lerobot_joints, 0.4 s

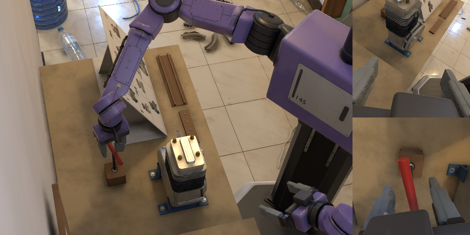R joints 109 70 47 92 74 77 -75, 485 -446 168, 0 0 -100, -95 32 0, 52. L joints 107 65 70 124 -27 -53 -47, 395 63 365, -10 -80 -59, -99 13 0, 94. Torso joints 822. Base. Camera 1100 268 1592, -47 -37 -80, -66 75 5
{"right_j1.pos": 108.8, "right_j2.pos": 70.3, "right_j3.pos": 46.9, "right_j4.pos": 92.0, "right_j5.pos": 74.3, "right_j6.pos": 76.6, "right_j7.pos": -74.9, "right_grip.pos": 55, "left_j1.pos": 106.7, "left_j2.pos": 64.7, "left_j3.pos": 70.3, "left_j4.pos": 124.3, "left_j5.pos": -27.1, "left_j6.pos": -53.2, "left_j7.pos": -47.2, "left_grip.pos": 100, "t1.pos": 822.3, "forward.pos": 0.0, "left.pos": 0.0, "turn_left.pos": 0.0}

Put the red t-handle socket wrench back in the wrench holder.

{"right_j1.pos": 117.4, "right_j2.pos": 72.7, "right_j3.pos": 46.8, "right_j4.pos": 94.9, "right_j5.pos": 71.3, "right_j6.pos": 86.7, "right_j7.pos": -78.5, "right_grip.pos": 74, "left_j1.pos": 106.7, "left_j2.pos": 64.7, "left_j3.pos": 70.3, "left_j4.pos": 124.2, "left_j5.pos": -27.1, "left_j6.pos": -53.3, "left_j7.pos": -47.2, "left_grip.pos": 100, "t1.pos": 822.4, "forward.pos": 0.0, "left.pos": 0.0, "turn_left.pos": 0.0}
